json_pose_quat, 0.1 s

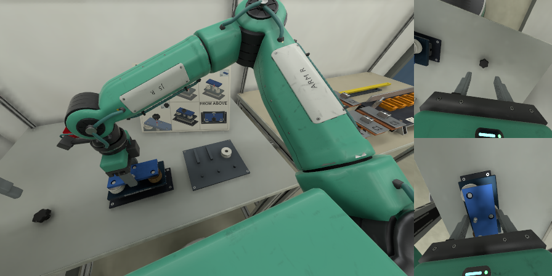R 413 105 91, 0 0 -100, 100 -5 0, 66. L 408 375 144, 0 0 -100, -9 100 0, 54. Base. Camera 130 -26 463, 65 -25 -72, -36 -93 0
{"right": {"position": [0.413, 0.105, 0.091], "rotation": [0.002, -0.724, -0.689, -0.001], "gripper": 0.066}, "left": {"position": [0.408, 0.375, 0.144], "rotation": [0.000, -0.043, 0.999, -0.001], "gripper": 0.054}, "base": [0.000, 0.000, 0.000]}

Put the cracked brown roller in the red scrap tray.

{"right": {"position": [0.413, 0.104, 0.091], "rotation": [0.001, -0.724, -0.690, 0.000], "gripper": 0.035}}
